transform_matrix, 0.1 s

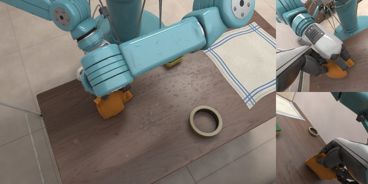R 448 166 591, 6 11 -99, 42 90 13, 1, tips 16 40 123, 22 55 125, 4 56 125. L 505 131 610, 6 11 -99, 42 90 13, 1, tips 16 -35 125, 26 -50 125, 4 -51 126. Camera 711 302 1099, -44 -15 -89, -32 95 0
right matrix: -0.906 0.419 0.056 0.448 0.423 0.899 0.112 0.166 -0.004 0.125 -0.992 0.591; gripper: 0.001; thumb: 0.016 0.040 0.123; index: 0.022 0.055 0.125; middle: 0.004 0.056 0.125
left matrix: -0.907 0.417 0.060 0.505 0.421 0.900 0.112 0.131 -0.007 0.126 -0.992 0.610; gripper: 0.001; thumb: 0.016 -0.035 0.125; index: 0.026 -0.050 0.125; middle: 0.004 -0.051 0.126

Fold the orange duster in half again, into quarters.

right matrix: -0.908 0.413 0.062 0.446 0.418 0.899 0.129 0.162 -0.002 0.143 -0.990 0.576; gripper: 0.000; thumb: 0.017 0.055 0.117; index: 0.020 0.043 0.120; middle: 0.004 0.050 0.122
left matrix: -0.903 0.424 0.069 0.502 0.429 0.892 0.141 0.126 -0.002 0.157 -0.988 0.596; gripper: 0.000; thumb: 0.018 -0.059 0.116; index: 0.020 -0.036 0.119; middle: 0.005 -0.041 0.121
